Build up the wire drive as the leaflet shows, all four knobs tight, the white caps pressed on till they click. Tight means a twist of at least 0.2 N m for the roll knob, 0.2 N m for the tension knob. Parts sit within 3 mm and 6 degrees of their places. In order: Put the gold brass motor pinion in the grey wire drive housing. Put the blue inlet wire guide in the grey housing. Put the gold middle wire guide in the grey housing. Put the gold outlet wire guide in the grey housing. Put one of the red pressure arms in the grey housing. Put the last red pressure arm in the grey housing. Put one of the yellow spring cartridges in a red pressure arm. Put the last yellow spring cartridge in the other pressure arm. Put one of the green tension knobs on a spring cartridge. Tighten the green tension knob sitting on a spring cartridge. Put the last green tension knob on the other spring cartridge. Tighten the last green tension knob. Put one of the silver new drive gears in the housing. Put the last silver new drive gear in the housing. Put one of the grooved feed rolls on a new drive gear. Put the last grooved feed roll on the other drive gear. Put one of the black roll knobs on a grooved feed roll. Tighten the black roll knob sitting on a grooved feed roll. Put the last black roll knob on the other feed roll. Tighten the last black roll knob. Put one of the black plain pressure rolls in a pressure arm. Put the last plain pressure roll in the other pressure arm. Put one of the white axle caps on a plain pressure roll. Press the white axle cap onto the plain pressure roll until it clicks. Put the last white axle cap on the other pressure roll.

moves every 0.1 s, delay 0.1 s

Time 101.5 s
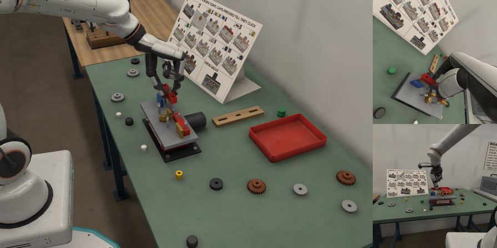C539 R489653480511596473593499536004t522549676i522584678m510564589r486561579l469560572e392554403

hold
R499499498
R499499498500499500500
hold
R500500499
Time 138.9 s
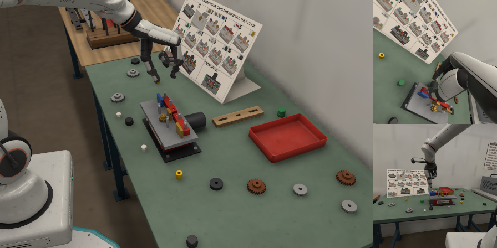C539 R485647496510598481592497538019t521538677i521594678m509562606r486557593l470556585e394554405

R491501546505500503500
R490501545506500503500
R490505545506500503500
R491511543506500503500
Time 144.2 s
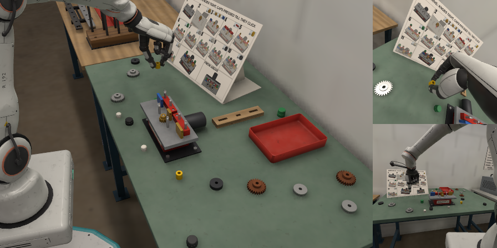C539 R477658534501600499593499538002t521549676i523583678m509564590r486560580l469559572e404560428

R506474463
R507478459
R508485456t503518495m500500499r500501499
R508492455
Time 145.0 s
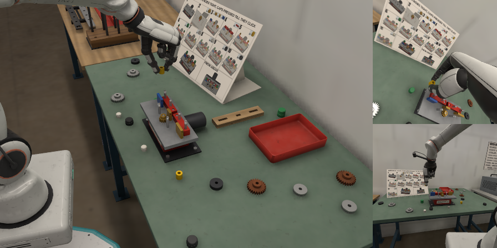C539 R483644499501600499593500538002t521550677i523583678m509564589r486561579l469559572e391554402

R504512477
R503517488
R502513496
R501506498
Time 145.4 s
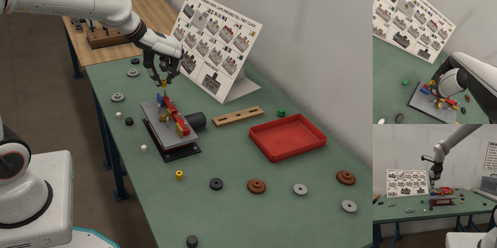C539 R485650488501600499593500538002t521550677i523583678m509564589r486561579l469559572e388554398

R500501499500500500500t504518494
hold
hold
R500500498502500497500
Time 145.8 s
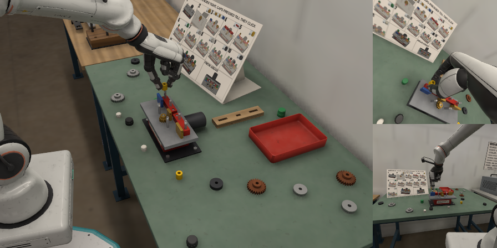C539 R485651488500600499593500538002t522550677i523583678m509564589r486561579l469559572e388554399

R500501497504500496500
R499501497503500497500
R500501498
R500501499
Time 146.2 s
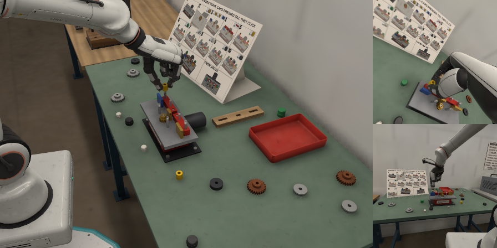C539 R485652487504600502593495538002t522550677i523583678m509564589r486561579l469559572e387554397

R500501499
R500502499
R500502498
hold
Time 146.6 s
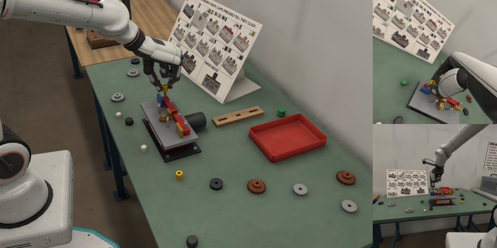C539 R485653487505600502592495538002t522550677i523583678m509564589r486561579l469559572e387554397

hold
hold
R500501500
R500503500
R500503500
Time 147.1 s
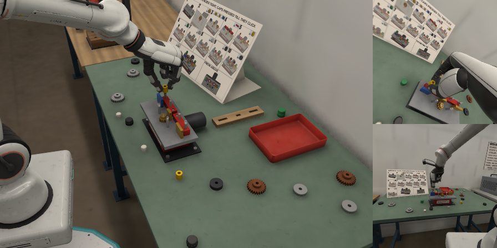C539 R486653487505600502593495538002t522550677i523583678m509564589r486561579l469559572e387554397

R500502500
R500502499
R500503499
hold
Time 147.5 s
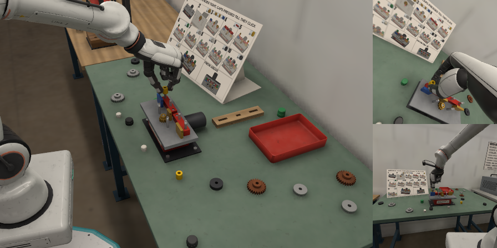C539 R486655487505600502592495538002t522550677i523583678m509564589r486561579l469559572e387554398

R500501500
R500500500
hold
hold
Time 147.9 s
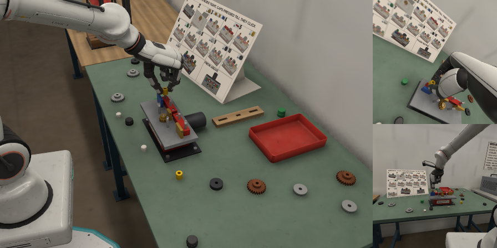C539 R485655487504600502593495538002t522550677i523583678m509564589r486561579l469559572e388554398

R500500499t501509497i501491497
Rt500499500i500499500
R500500499i500501500
Rt500499500i500502500
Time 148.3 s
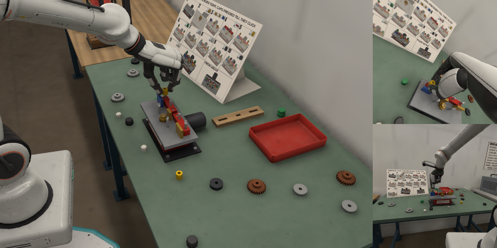C539 R486656487505600502592495538005t522548677i523584679m509564589r486561579l469559572e388554398

Rt500499500i500502500
Rt501498500i500502500
Rt500492500i499508500m500499506r500498505l501498505
Ri499508500l500498504
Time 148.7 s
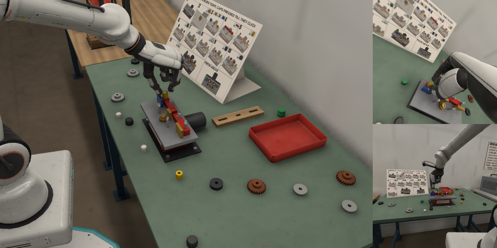C539 R486656487505600502593495538008t522546677i523586679m509564589r486561579l469559572e388554398

Rm499498511r500498510l501497508
Rm499500506r500499507l500499504
Ri499501499m499501505r500500505
R500497499t499499500i499501499m500500503r500500503l500500502
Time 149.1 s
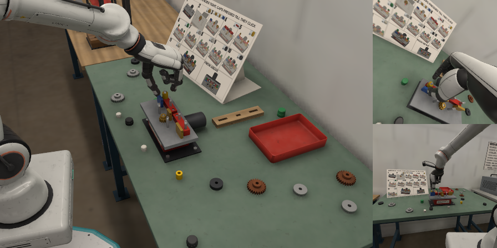C539 R486656487505600502592495538018t522539677i522594679m509562600r486558590l469556580e388554398

R500492499m500499505r500500503
R500485497t500499500m500500503l501500502
R501479492m500500503r500499502l501500502
R503480481l500500502
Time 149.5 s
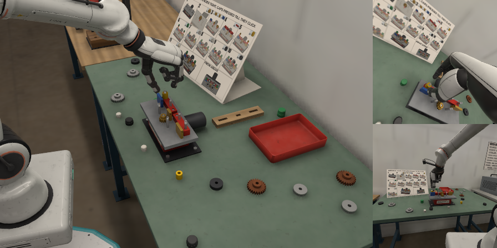C539 R486651487505600502593495538019t521538677i521596678m509562604r486558593l470556582e386554397

R506488467499500501500l500500502
R508496457l500499502
R508499454499500501500
R508499453499500501500
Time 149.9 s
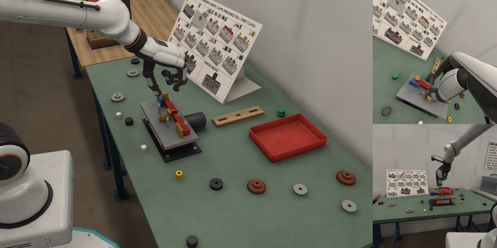C539 R488647472504600502592496538019t521538677i521596678m509561605r486557594l469555584e379555392

R508500453
R508501454498500501500
R509502454
R509503453498500501500
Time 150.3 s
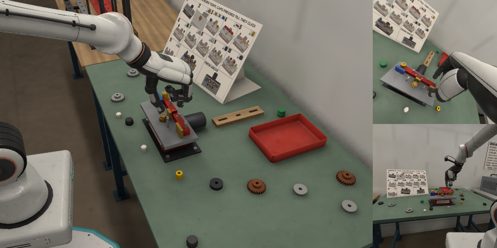C539 R491647452503600501592497538019t521538677i521596678m509561605r486557594l469555585e370557391

R509505454498501501500
R508512456498501501500
R506522461498500501500
R505531469
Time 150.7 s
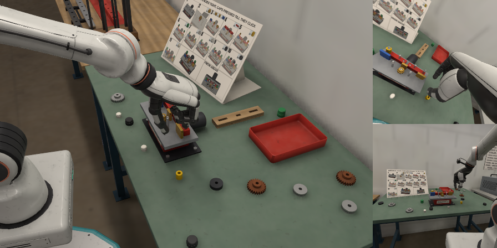C539 R495651432501600501593499538019t521538677i521596678m509561605r486557594l469555585e367557396

R505537478498500500500
R504538484
R502533489
R500524493
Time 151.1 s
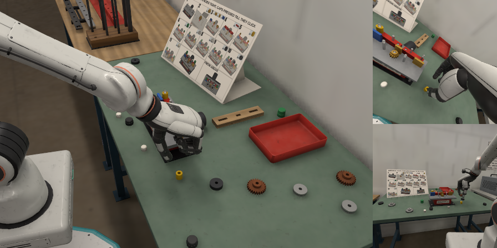C539 R496667423500600499592500538019t521538677i521596678m509561605r486557594l469555585e375556400

R500516497
R500508498
hold
hold
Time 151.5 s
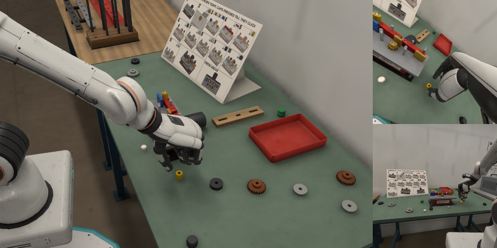C539 R497673422500600499592500538019t521538677i521596678m509561605r486557594l469555585e379555401

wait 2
R500500500
hold
R500500501
hold
R500500500
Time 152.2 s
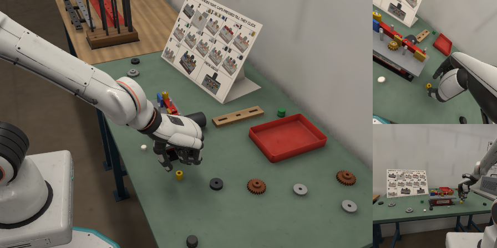C539 R497673422501600499593500538019t521538677i521596678m509561605r486557594l469555585e379555400

hold
hold
R500503499t500504500i500496500
R500506499
R500510499t500501500i500499500
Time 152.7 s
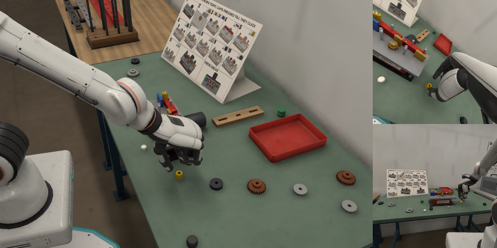C539 R497674422501600499593500538016t522540677i522594678m509561605r486557594l469555585e380555401

R500513499t500505499i500495499m500501499r500500499l501500499
R500515499t500501500i500498500m500501500r499500500l501500500
R500513499t500504499i500496499m500500499r500500499l500500499
R500509499t500509498i501492498m500500496r500501496l500501497
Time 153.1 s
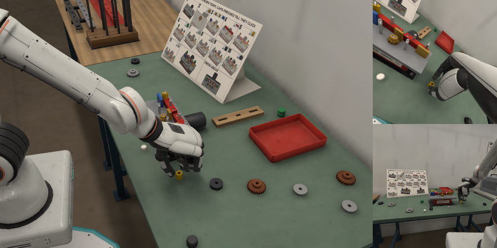C539 R497680422500600499592500538012t522543676i522591678m509562605r486557593l470555584e384554401

R499505499t500498500i500501500m500500501r500500501l500500501
R499502499i499503501r500500502l500500501
Ri499505502
hold
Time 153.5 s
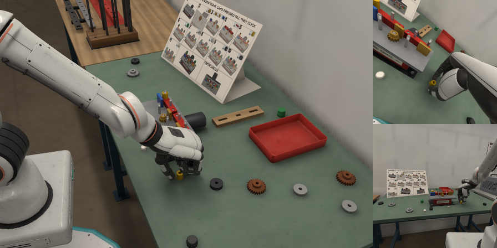C539 R497682421501600499593500538012t522543676i522591678m509562605r486557594l469555584e386554401

hold
Rt500503500i500496499
Rt500504500i501493499
hold
Rt499503500i500496500
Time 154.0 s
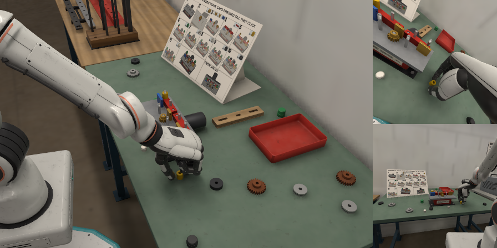C539 R497682421501600499593500538008t522545676i522587678m509562606r486557594l469555584e386554401

Rt500503500i500497500
Rt500503500i500496500
Rt500500501i500499500
Rt501505499i501495499m500500499r500500499l501500499
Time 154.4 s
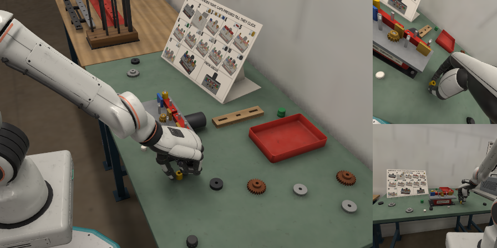C539 R497682421501600499593500538005t521547677i522584678m509562606r486557594l469555584e386554401

Rt501512496i502489496m500499495r500500496l501501496
Rt502517494i503484494
Rt501515495m500500495r500500496l501501496
R500499500t501516495i502484495m500500495r500500496l501501497
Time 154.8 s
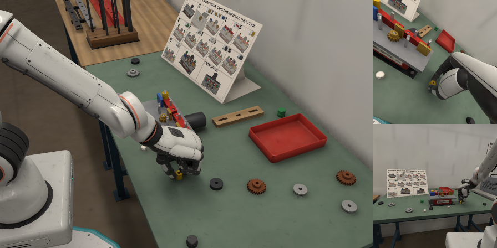C539 R497682421501600499593500538002t522549676i523582677m509561601r486557590l470556581e386554401

R500494499r500500496l501501497
R500487499m500500496r500501496l500501497
R500479499m500500496r500501496l500501497
R500472501
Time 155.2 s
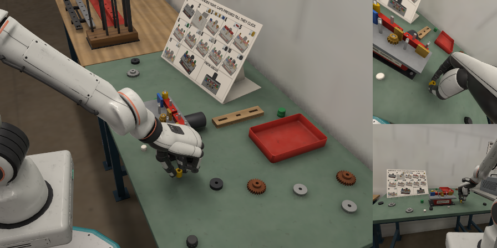C539 R497678421501600499593500538002t521548676i522582678m509562596r486558585l470558577e384555401

R501463503m500500496r500501496l500501497
R502458507
R503459516500500500500m500501497r499501497l500501498
R505463525
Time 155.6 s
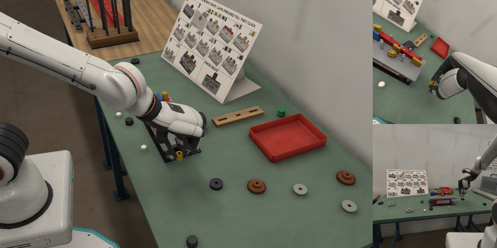C539 R497662424501600499593499538002t521549676i523582678m510562592r486559581l469559573e374556400

R506469532501500500500m500502498r499502499
R507474537501500499500
R506481538501499499500
R505488535502499499500
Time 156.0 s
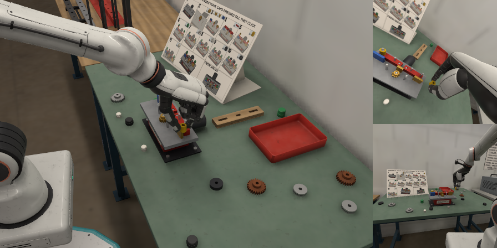C539 R500649438502600499593498538003t521549676i523582678m510564590r485560580l469559573e373556397

R502501527502500499500
R500510517
R499511509
R499507503
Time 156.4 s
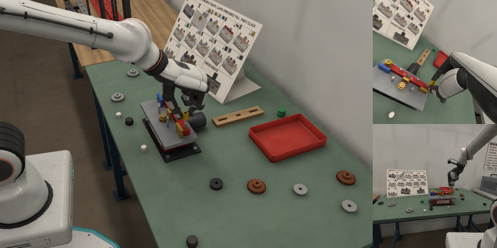C539 R501650449503600500593497538003t521549676i522582678m510564589r485560580l469559573e378555396

R499503500
hold
hold
hold
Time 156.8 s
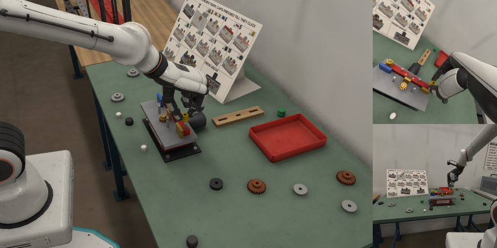C539 R501651449503600500593497538003t521549676i523582678m510564589r485560580l469559573e378555396

hold
hold
R499499499
hold
R500499499
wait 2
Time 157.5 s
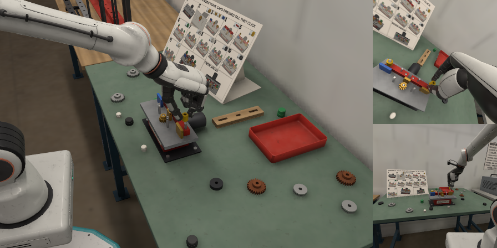C539 R501651449504600500593497538003t521549676i523582678m510564589r485560580l469559573e378555396

R501500500
R501501500
R501501500
R500501500
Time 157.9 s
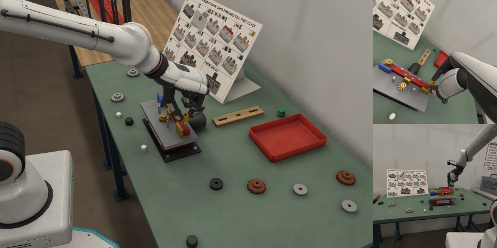C539 R502652449503600500593497538003t521549676i522582678m510564589r485560580l469559573e379555397

R500501500
hold
R500502499
R499502499
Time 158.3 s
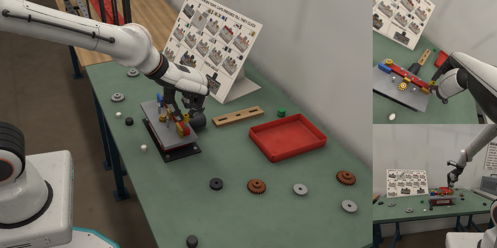C539 R502652449504600500593497538003t521549676i523582678m510564589r485560580l469559573e379555397

hold
R500500500
hold
hold
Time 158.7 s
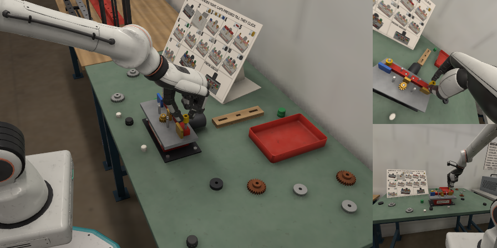C539 R502653449503600500593497538003t521549676i523582678m510564589r485560580l469559573e379555397

R500501499
R500502499
R500503500
R499503500
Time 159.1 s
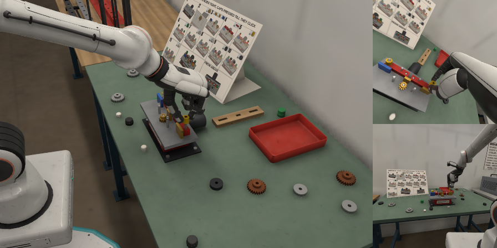C539 R502654449503600500593497538003t521548676i523582678m510564589r485560580l469559573e379555397

R499503500
R500502499
R500502499
R500502500
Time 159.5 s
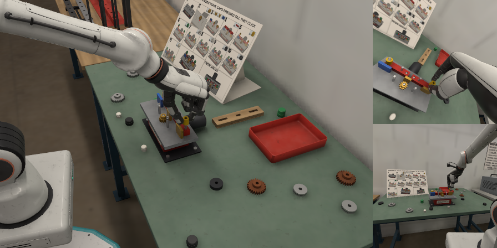C539 R502655449504600500593497538003t521549676i523582678m510564589r485560580l469559573e380555397

hold
hold
hold
Rt501508498i501492498
Rt500501500i500499500
